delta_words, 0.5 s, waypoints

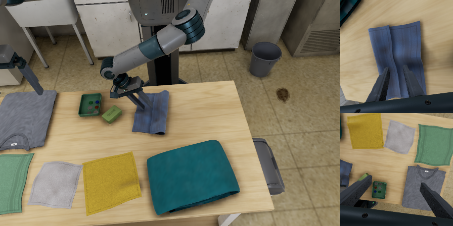R -501 552 480, 0 100 0, -100 0 -7, 128. L -131 862 651, 46 89 -4, -89 46 7, 36. Camera 917, -2 82 58, 100 2 0

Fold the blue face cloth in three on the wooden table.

R right 0 tipaway 0 L left 49 up 18 away 6 tipaway 2 tipleft 23 open 10
